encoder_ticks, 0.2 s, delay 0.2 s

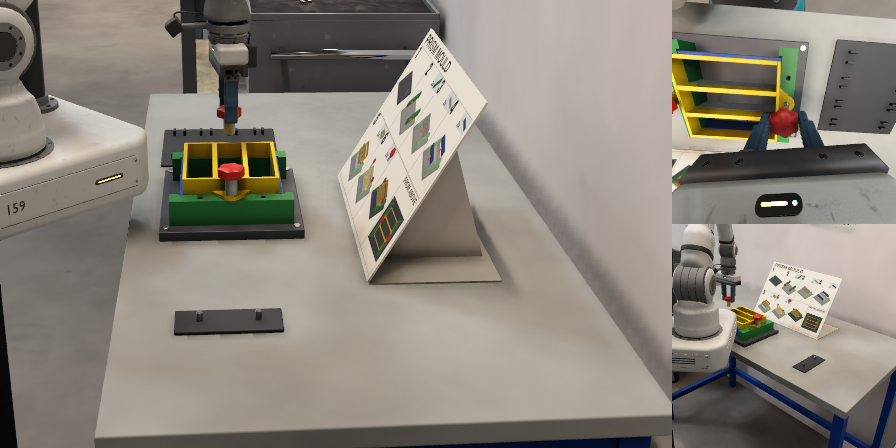R joints -84 25 126 0 29 -153, 103 411 132, 0 -1 -100, -84 55 0, 39. Torso joints 606. Base. Camera 1418 -801 693, -61 69 -39, 74 67 2
1092,2335,3482,2049,2382,307,39,606,0,0,2048

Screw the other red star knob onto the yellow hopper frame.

1092,2347,3481,2058,2368,290,29,606,0,0,2048
